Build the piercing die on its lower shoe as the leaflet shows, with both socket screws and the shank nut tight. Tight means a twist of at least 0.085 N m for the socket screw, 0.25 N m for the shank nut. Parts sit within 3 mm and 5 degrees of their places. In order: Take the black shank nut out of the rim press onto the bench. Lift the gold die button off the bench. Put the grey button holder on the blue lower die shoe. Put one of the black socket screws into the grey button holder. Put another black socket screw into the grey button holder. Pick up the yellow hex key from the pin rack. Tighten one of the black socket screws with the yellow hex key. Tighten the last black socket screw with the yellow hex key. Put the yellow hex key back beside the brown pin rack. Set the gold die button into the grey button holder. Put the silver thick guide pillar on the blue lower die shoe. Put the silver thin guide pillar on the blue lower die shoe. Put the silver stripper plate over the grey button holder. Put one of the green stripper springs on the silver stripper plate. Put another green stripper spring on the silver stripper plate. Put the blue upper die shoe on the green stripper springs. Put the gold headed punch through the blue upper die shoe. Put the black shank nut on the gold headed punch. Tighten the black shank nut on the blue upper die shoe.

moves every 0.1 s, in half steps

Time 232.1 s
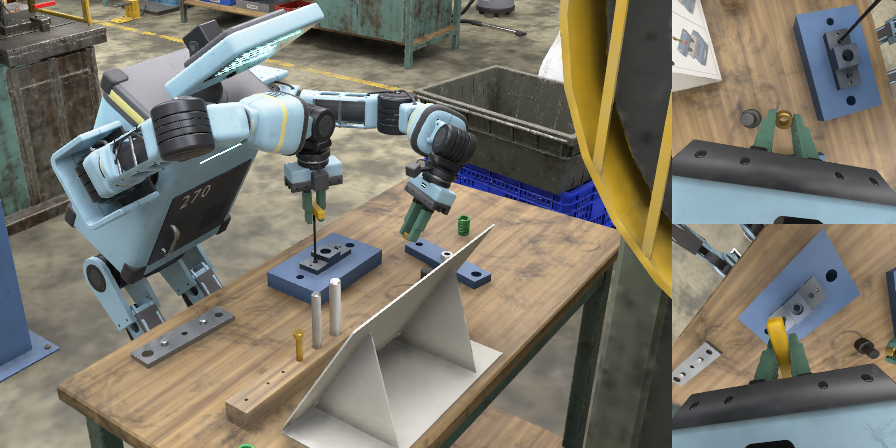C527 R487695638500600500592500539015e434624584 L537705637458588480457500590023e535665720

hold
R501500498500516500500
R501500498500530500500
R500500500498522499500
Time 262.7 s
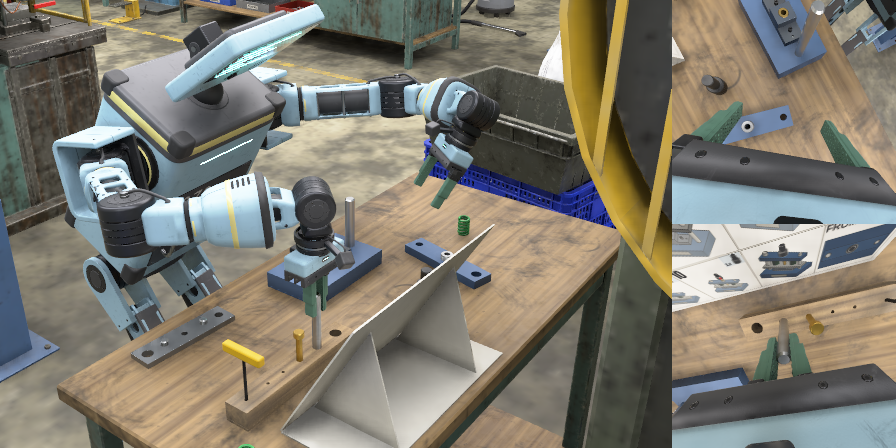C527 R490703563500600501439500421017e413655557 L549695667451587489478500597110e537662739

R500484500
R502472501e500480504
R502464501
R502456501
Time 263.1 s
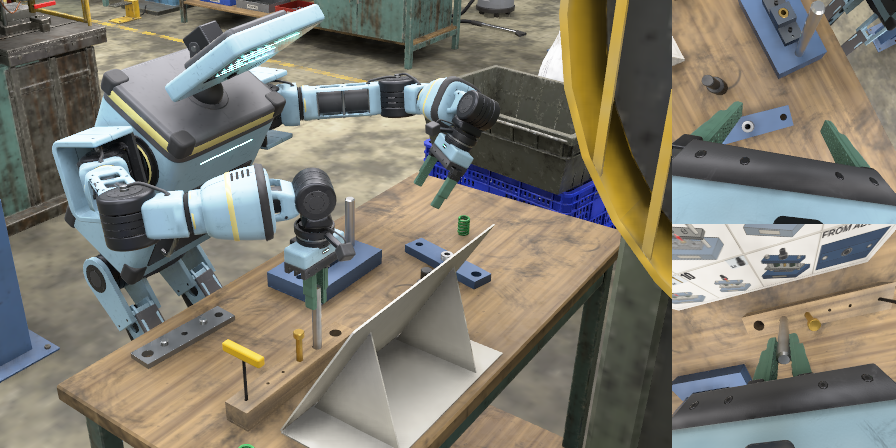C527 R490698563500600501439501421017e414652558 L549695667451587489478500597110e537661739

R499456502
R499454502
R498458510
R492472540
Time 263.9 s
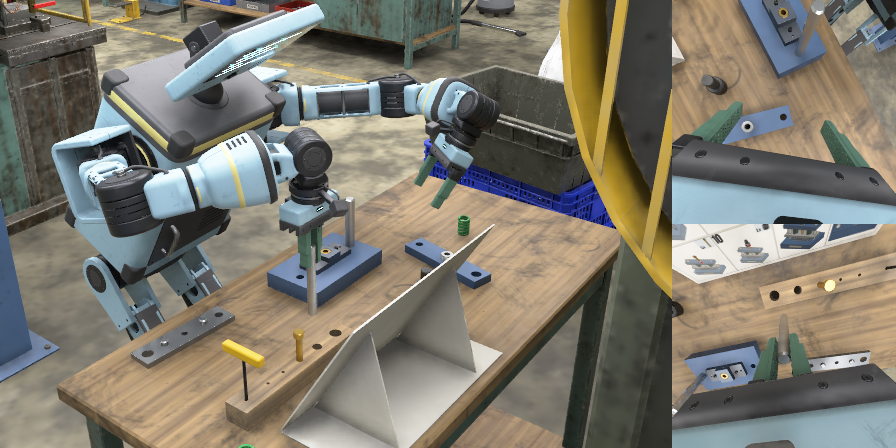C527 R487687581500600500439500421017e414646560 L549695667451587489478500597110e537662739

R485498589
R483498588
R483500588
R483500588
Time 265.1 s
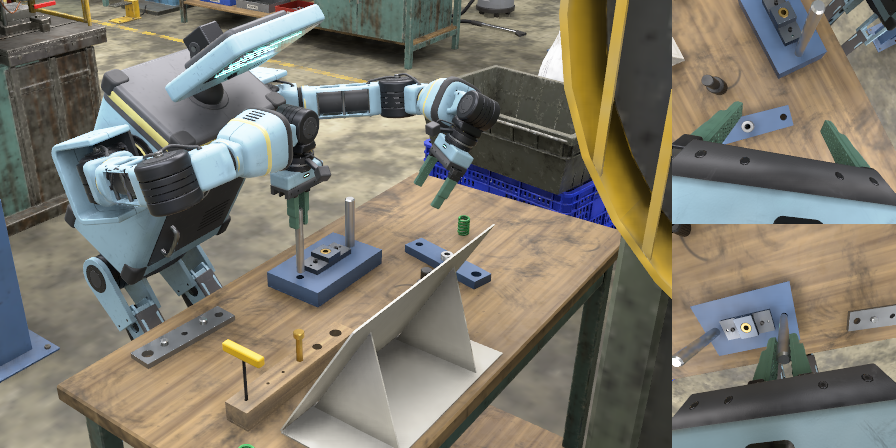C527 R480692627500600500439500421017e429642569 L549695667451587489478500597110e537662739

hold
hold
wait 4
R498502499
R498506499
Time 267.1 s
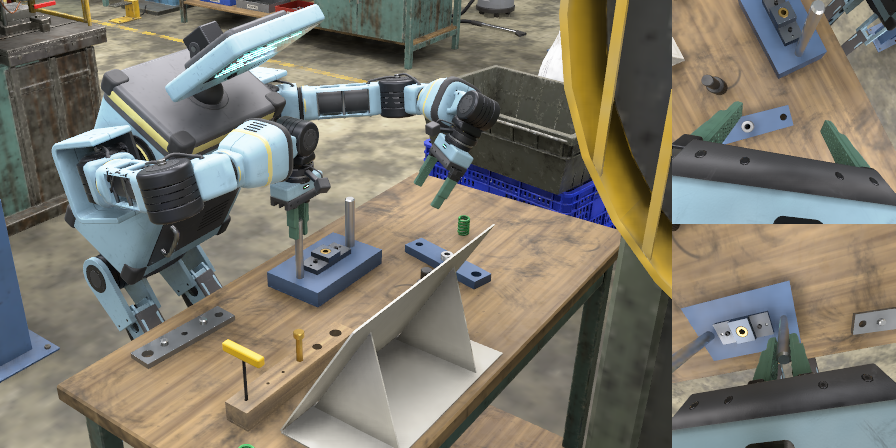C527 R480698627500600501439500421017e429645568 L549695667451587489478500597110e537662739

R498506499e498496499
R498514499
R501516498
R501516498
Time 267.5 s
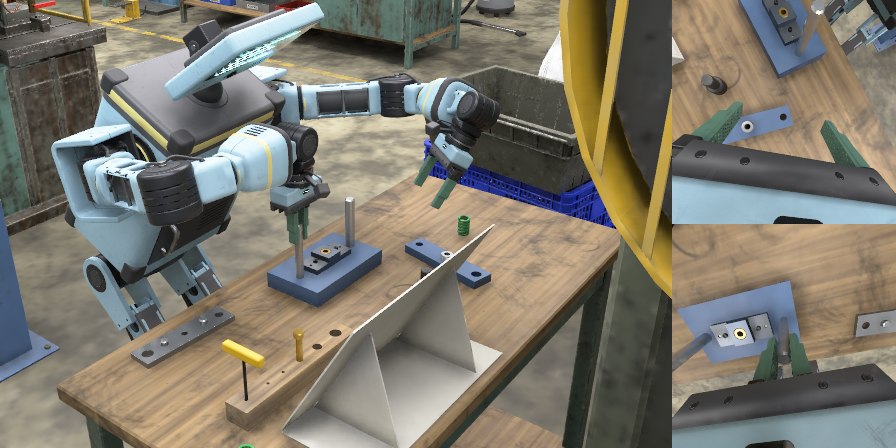C527 R480702627500600501439501421017e429646568 L549695667451587489478500597110e537661739

R501514498
R499514497
R499512497
R501508498
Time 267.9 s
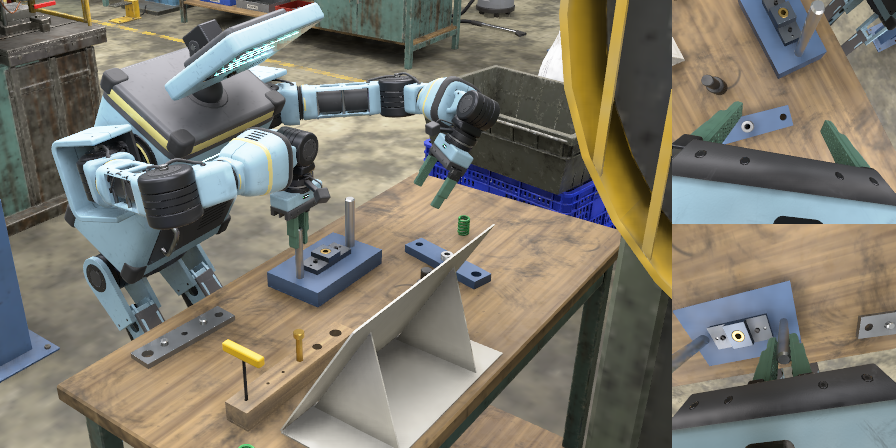C527 R480704627500600501439501421017e429648568 L549695667451587489478500597110e537661739

R501510498
R501514498
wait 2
R499508497
R499502497
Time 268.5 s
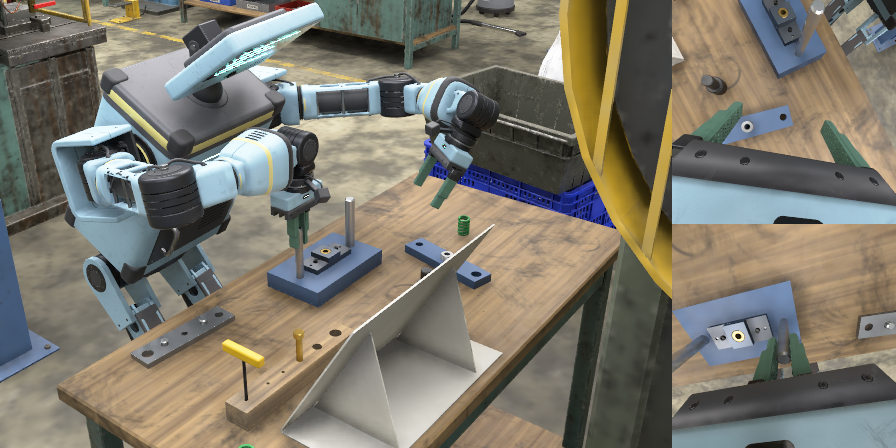C527 R480704627500600501439501421017e429648568 L549695667451587489478500597110e537661739

R501500498
hold
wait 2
R499502497498500499515
hold
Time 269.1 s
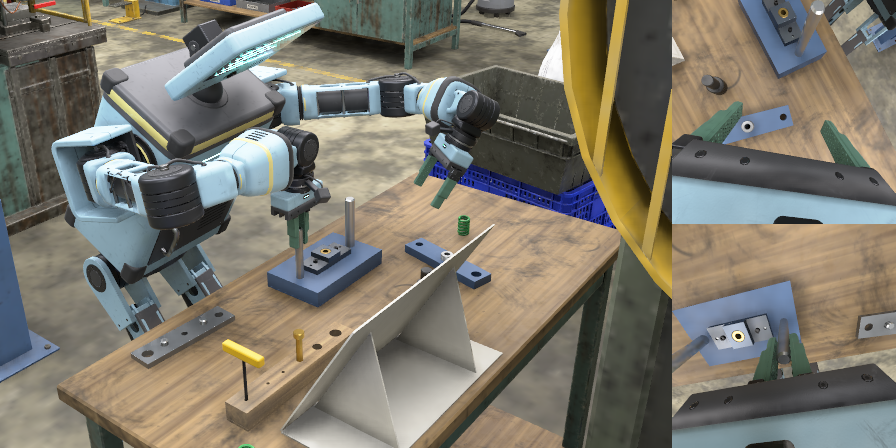C527 R480704627500600501439501421017e429648568 L549695667451587489478500597110e537661739

hold
hold
hold
hold
R499482502 L503502503501498498500
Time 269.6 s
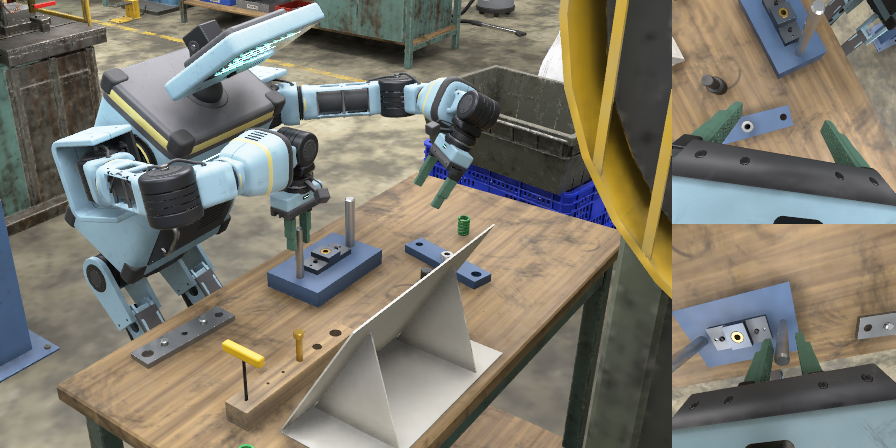C527 R480704627500600500439500421032e429648568 L549695667451587489478500597110e537661739

R499460502 L508506507502496494493
R497436497500502500500e488464504 L514510512503492493500
R491426490500504500506 L519512516506488491488
R479450478500516500500 L520512519506488490500
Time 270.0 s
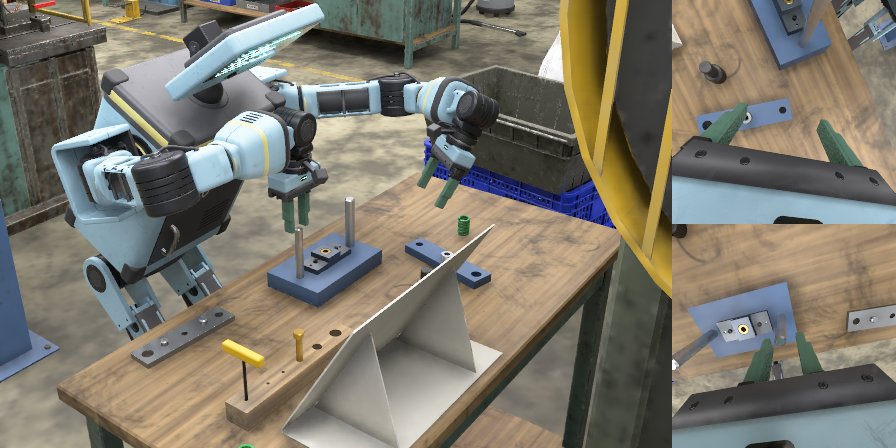C527 R479692626500600500438500422038e427641568 L552697670456589488472499596098e537661742

R465480469500530500505 L518512518506488490496
R458498461501536503500 L520512519506488490500
R455504458500536500506 L520512519506488490495
R453506457500536500500e438498472 L520512519505488489500
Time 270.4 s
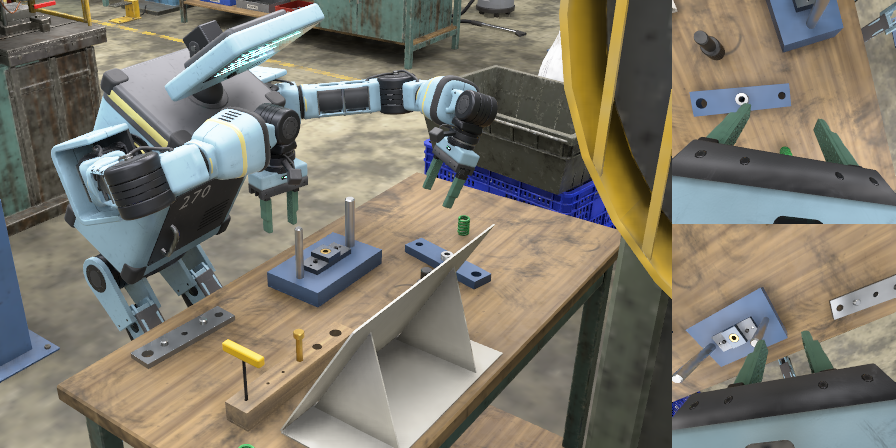C527 R471689619500600500423500437048e416641562 L556699674464593489464497593089e537661746

R453504457500536500505 L520512519505488489495
R455504458500536500500 L518512518506488490500
R455506458499536502505 L520514519506486490495e498492516
R454512460499536502500 L520514519506488491500
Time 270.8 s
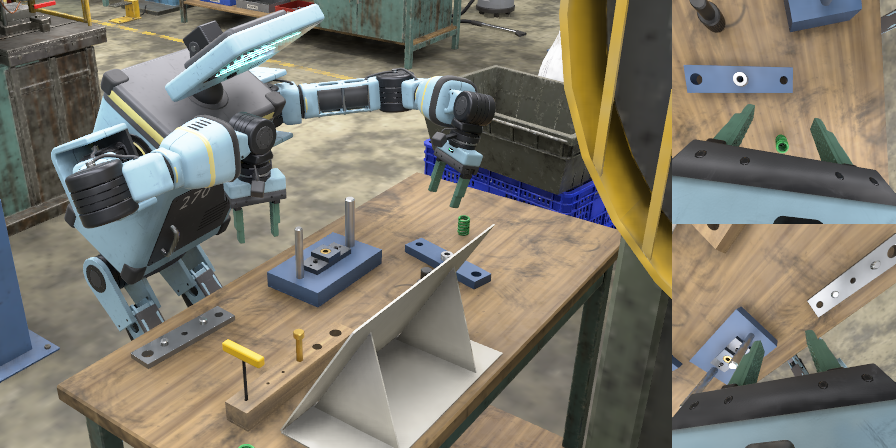C527 R461690610501600500408501461059e402642557 L560702678472596490455497589079e536661750

R455516462500534500503 L520512519506488491495
R458518466500534500500 L520512519506488490500
R459522468500536500500e442512489 L520512519506488490496
R462526472500536500500 L518512518505488489500
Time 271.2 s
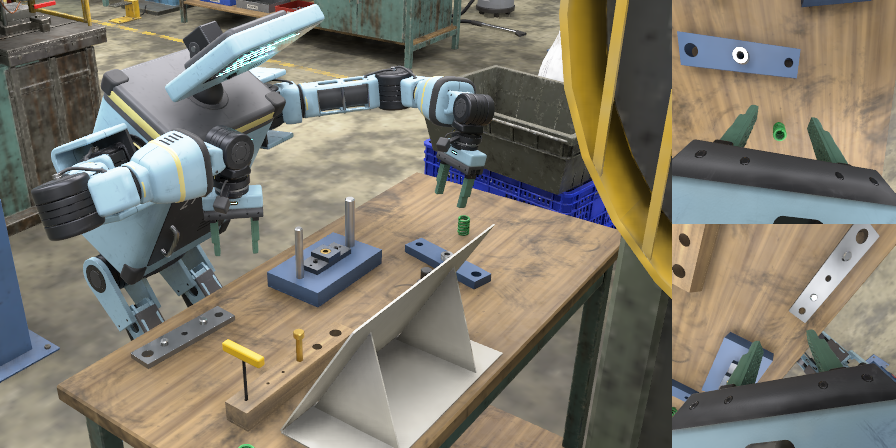C527 R451694601501600500401501487062e388645554 L564705682480598492447496584070e536661753

R463528474500536500503 L520512519505488489495
R463532474501536503500 L520512519506488490500
R463536474499536502500 L521512517506488490495
R462536476500534500500 L519512516506486490500
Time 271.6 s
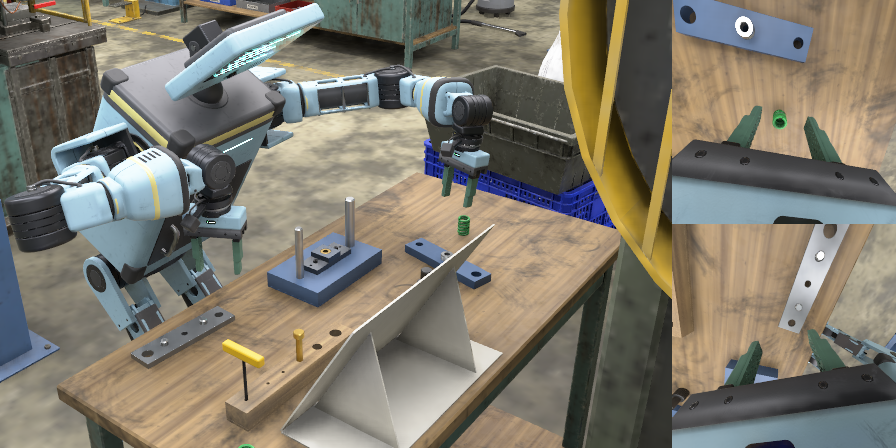C527 R442701595500600500401500515065e377651552 L569707686489599495439498579060e535661755

R462534476500534500504 L518514518506486490495
R462534476500536500500 L517514518506488490500
R462536476500536500500 L515518515506490491500
R462536476500536500500 L513526512503492493500
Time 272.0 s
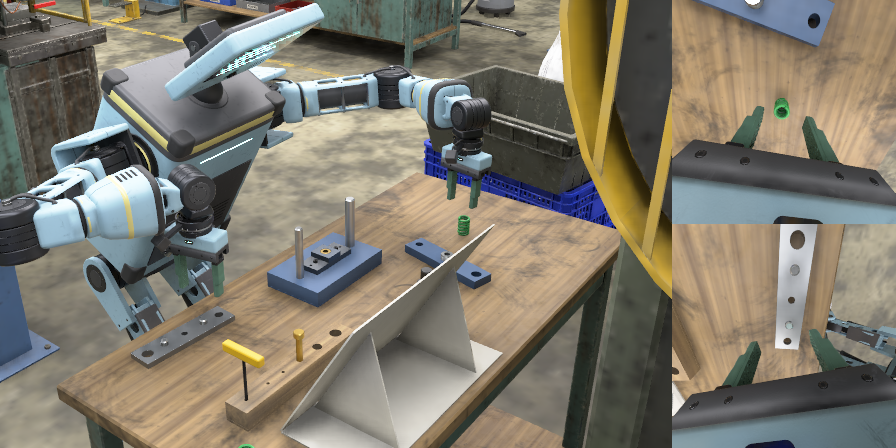C527 R434709590501600500409500541069e365657553 L573710690497600499431499572055e535661757

R464536477500534500503 L511534511502494494500
R470540479500532500500 L508540507
R473550481499528502500 L505544504500500500503
R484558487499516502500 L502542501
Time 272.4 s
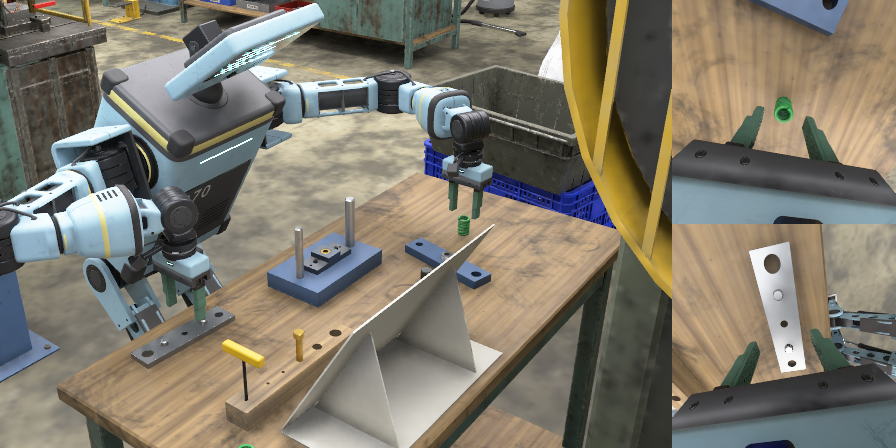C527 R426719585500600500424500565072e354663556 L575720692500600500429500570058e535665758

R493560495 L500534500500500500496
R499548497 L500526500e500502500
R500534500e503502497 L500518500
R500524500 L500512500
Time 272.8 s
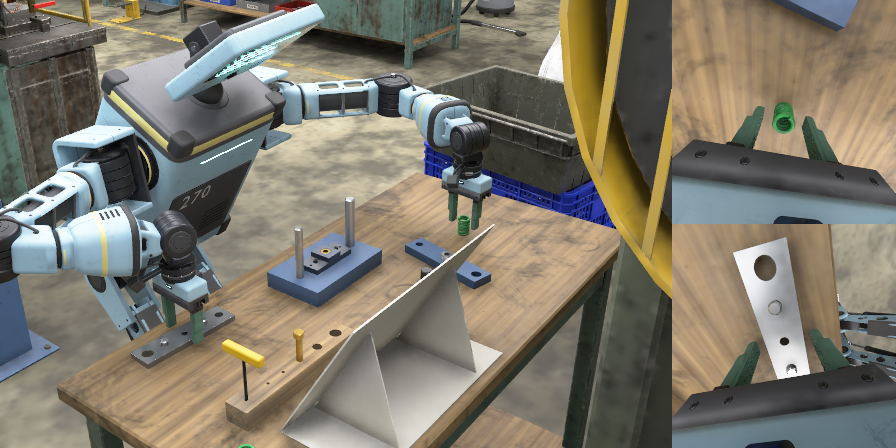C527 R425730584500600500425500566072e354666556 L575726692500600500429500570054e535666758

R500516500 L500512500
R500510500
hold
hold
hold
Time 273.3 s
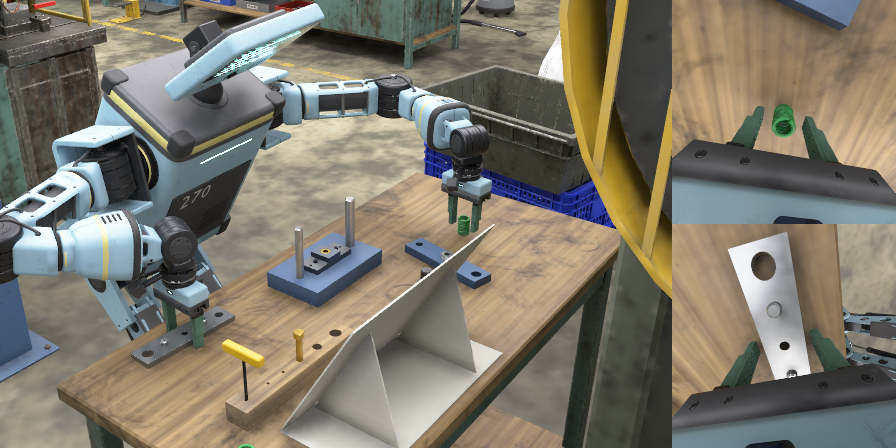C527 R425732584500600500425500566072e354666556 L575727692500600500429500570054e535667758

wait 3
R500500500500500500460 L500500500500500500460
R500500500500500500460 L500500500500500500460
R500500500500500500460 L500500500500500500460
R500500500500500500460 L500500500500500500464
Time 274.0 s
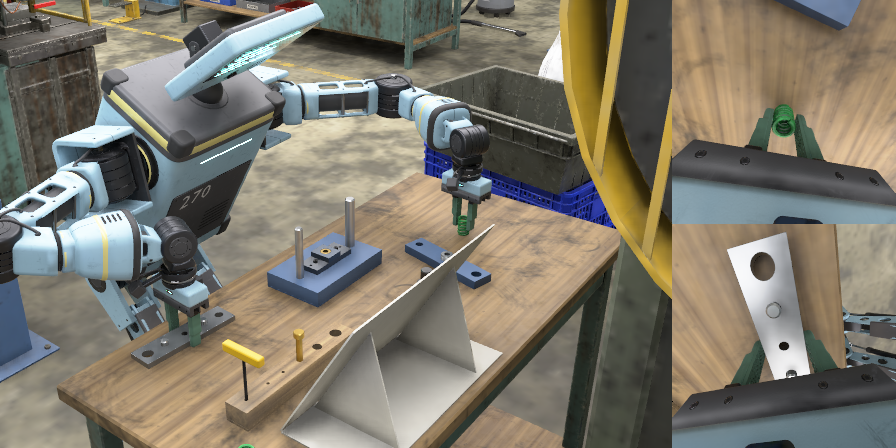C527 R425732584500600500425500566054e354666556 L575727692500600500429500570029e535667758

R500500500500500500490
R500500500500500500490
R500500500500500500490
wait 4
R501486498 L500486500
R501468498 L498470499
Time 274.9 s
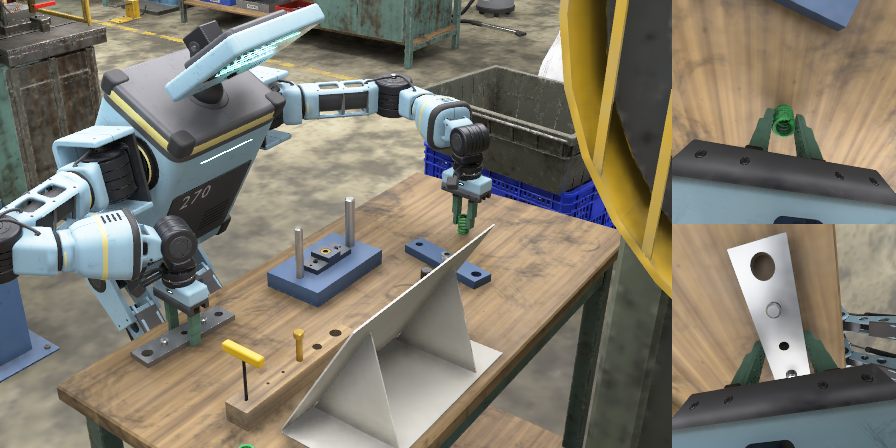C527 R425731584500600500425499566054e354666556 L575725692500600500429500570029e535667758

R502446501499498497500 L494450498
R502430505499494497500 L486440497499500502500
R505436504500484500500 L473446491493502508500
R506452502500474500500 L463458485488506514500
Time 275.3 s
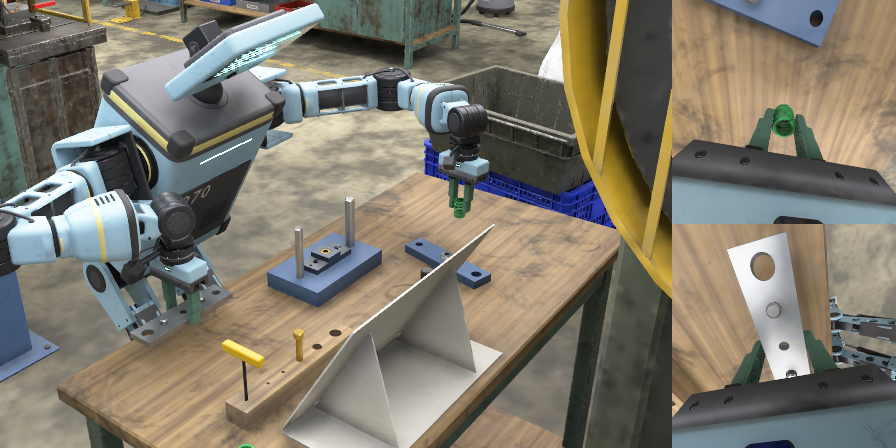C527 R425719584500600500419500559054e354663556 L571714690496600496429500571029e535663759

R507460503500470500500 L453468483486506518500
R507462505500470500500 L447468481484506519500
R507462505500472500500 L447468481484506519500
R507460505500472500500 L447468481484506517500e495494513
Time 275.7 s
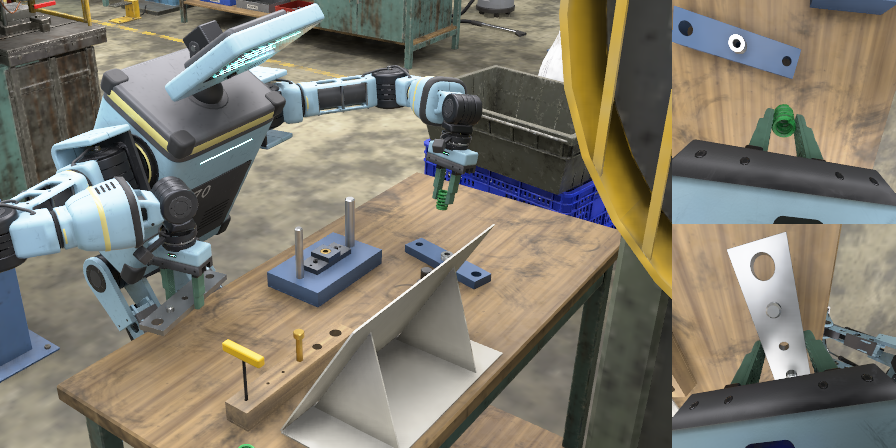C527 R427712585500600500408500539054e356661555 L560706686482597485433499574029e534663762

R507460503498472499500 L448468479484506517500
R507460503500470500500 L448468479484506517500
R505462504500470500500 L446472480486508518500
R505458504500472500500 L447466481484508517500
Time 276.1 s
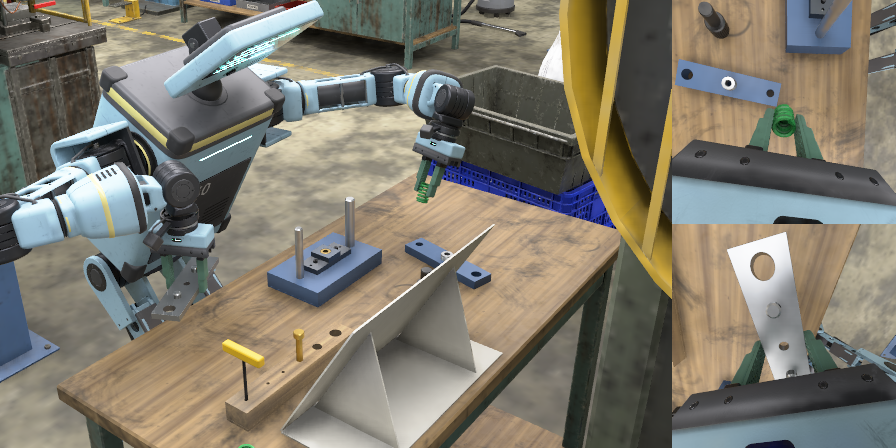C527 R428704586500600500401500517054e358658555 L548699681469592476437499578029e533662764

R505460504500472500500 L447466481484506519500
R505462504500472500500 L449468481484506517500
R507464503500476500500 L455472484487506516500e500496506
R506468502500480500500e509488499 L462476487490504513500
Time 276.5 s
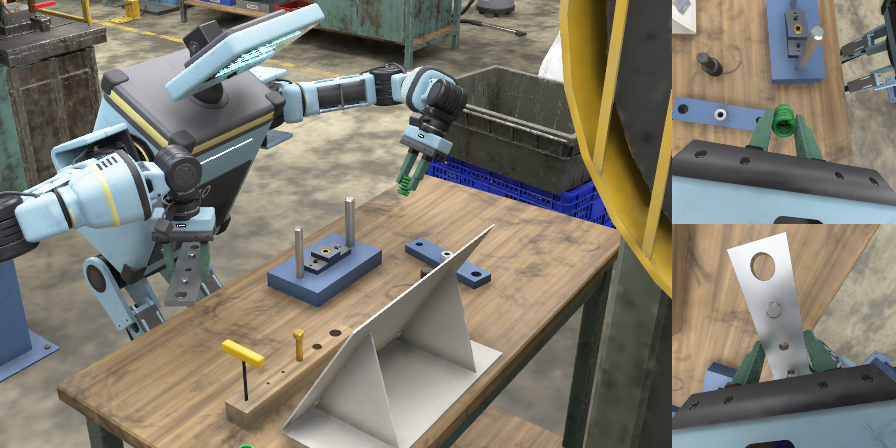C527 R430697586500600501400500496054e361656554 L537694677456584468441500580029e533663765

R503476503500484500500 L471478492492502510500
R504480502498490499500 L481482494493502506500
L490498498
L498498499
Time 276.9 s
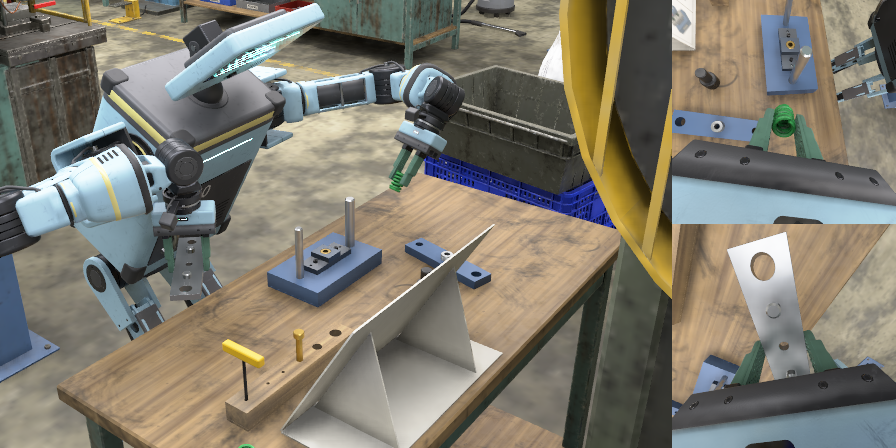C527 R430695587500600500400500490054e361654554 L534691676453581466442500581029e532662766

hold
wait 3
L501500503
hold
hold
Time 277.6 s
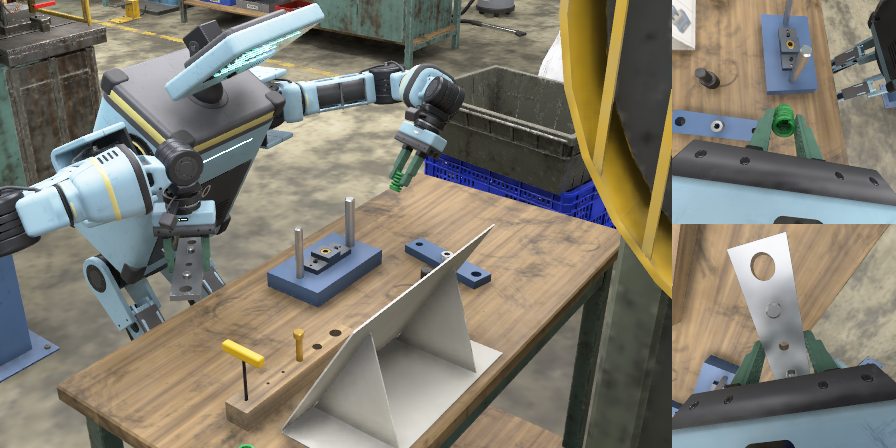C527 R430695587500600500400500490054e361654554 L534691676453581466442500581029e532662766

hold
B504500500
B516500500
B530500500
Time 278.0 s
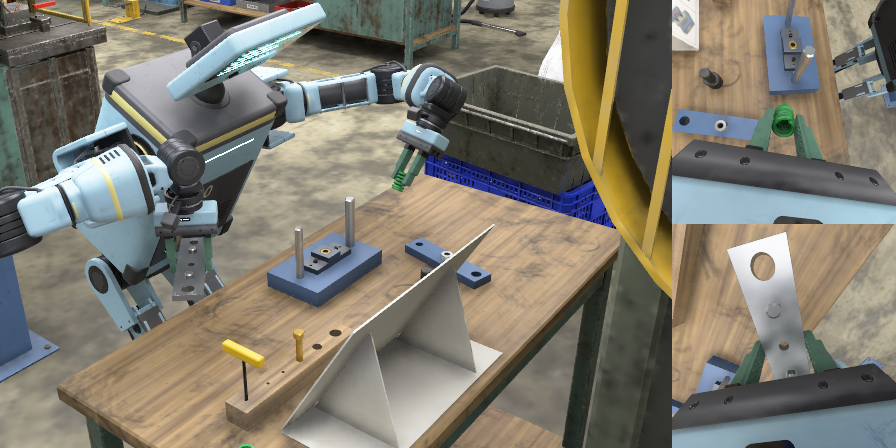C527 R433694585500600500400500490054e364654553 L536690674453581465441501581029e535662764

L508504497499500502500 B538500500
B534500500
B520500500
R491490507
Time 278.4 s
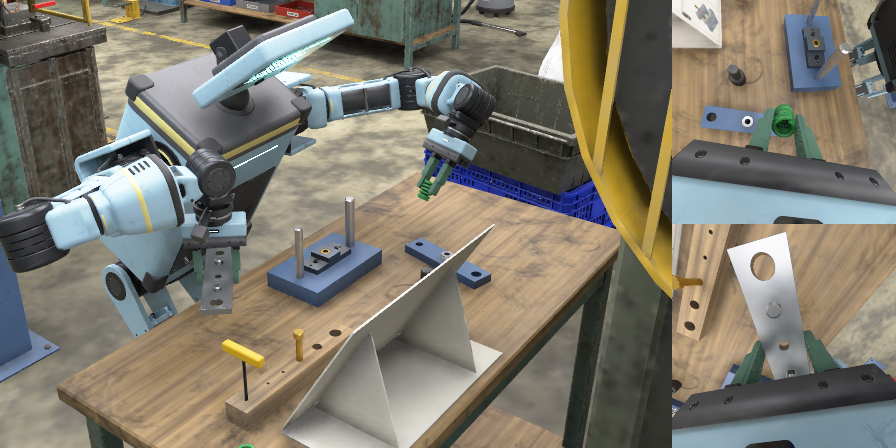C527 R445695576499600500400499490054e375654545 L549691666452581466442500581029e546662757

hold
hold
hold
hold
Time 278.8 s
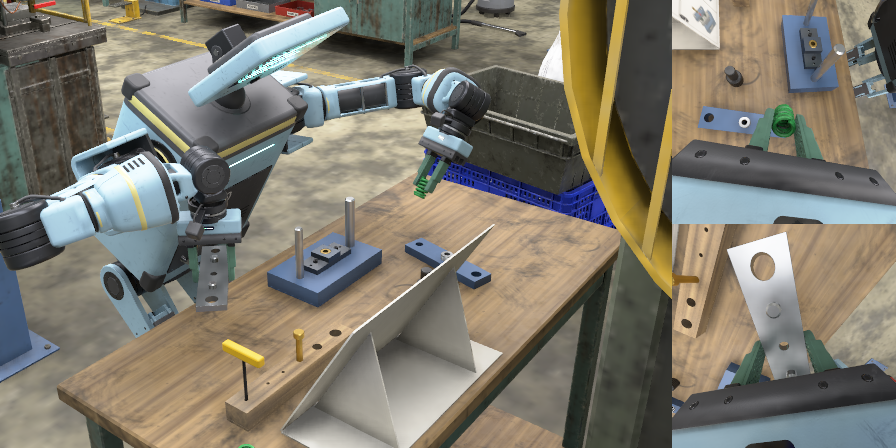C527 R443695578500600500400500490054e374654546 L547691667453581465441501581029e545662757

L500500500
hold
hold
hold
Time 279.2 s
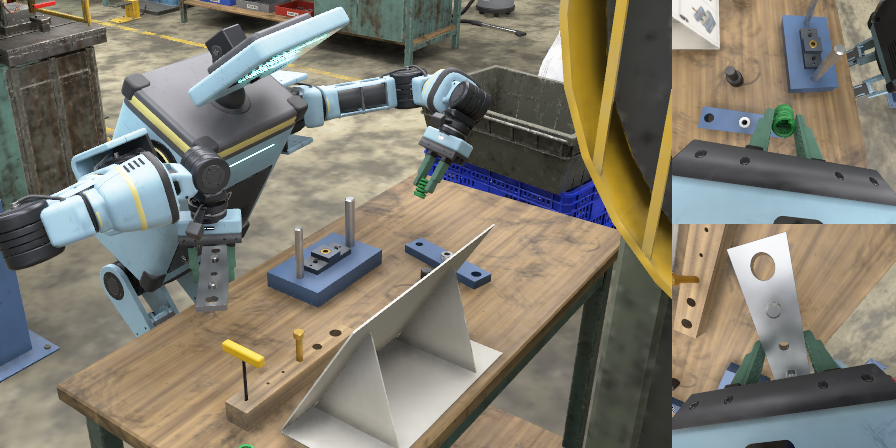C527 R443695578500600500400500490054e375654545 L547691667453581465442501581029e545662757

hold
R507490505500494500500
R514486508500486500500
R523482512500476500500
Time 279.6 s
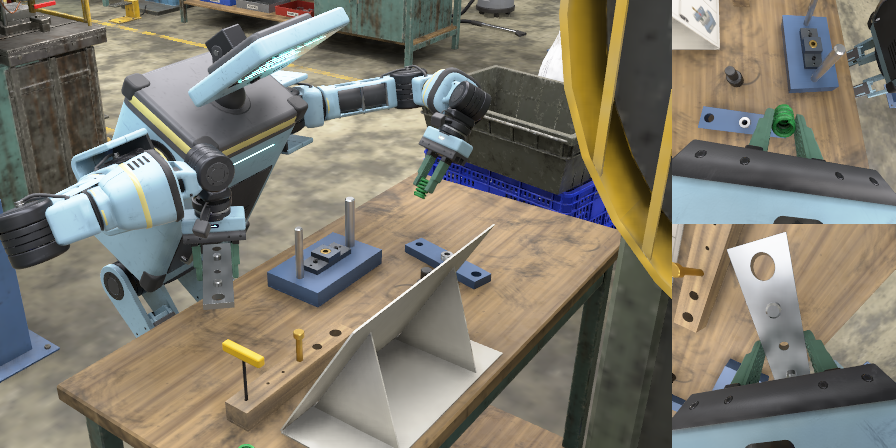C527 R445694578500600500401500485054e377653545 L547691667453581465442501581029e545662757

R531480515500468500500
R534478516500466500500
R534478516500466500500
R535480514500466500500
